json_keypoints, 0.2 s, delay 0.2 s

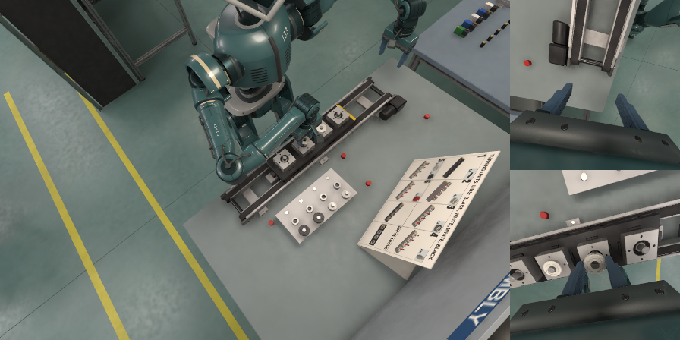R 342 -45 1033, 0 0 -100, 0 -100 0, 38. L 320 430 1071, 0 0 -100, -100 0 0, 80. Base. Camera 682 -409 1943, -37 15 -92, 62 77 -13
{"right": {"points": [341.8, -45.0, 1152.7, 342.4, -16.3, 1032.6, 342.2, -74.2, 1032.7]}, "left": {"points": [319.6, 430.2, 1190.9, 270.0, 430.2, 1070.8, 369.8, 430.0, 1071.0]}, "base": [0.0, 0.0, 0.000]}

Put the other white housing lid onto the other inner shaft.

{"right": {"points": [337.5, -43.6, 1151.6, 337.6, -20.9, 1031.6, 337.5, -66.8, 1031.6]}, "left": {"points": [319.6, 430.1, 1190.9, 270.0, 430.1, 1070.8, 369.8, 429.9, 1071.1]}}
